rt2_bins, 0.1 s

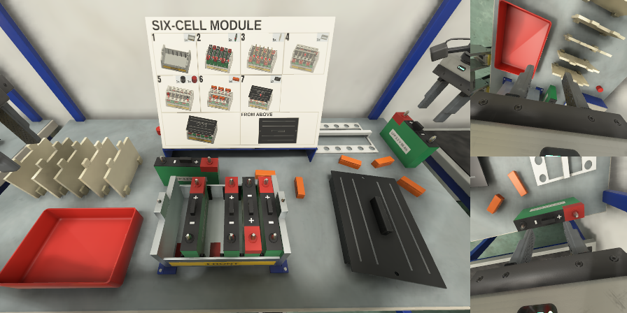R 524 -508 149, 0 0 -100, 100 0 0, 50. L 320 342 217, 0 0 -100, 99 15 0, 50. Base. Head 0 49. Camera 118 0 431, 66 0 -75, 0 -100 0

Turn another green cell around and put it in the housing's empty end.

0 128 127 128 128 128 128 140 128 128 128 128 128 128 140 128 128 128 128 128
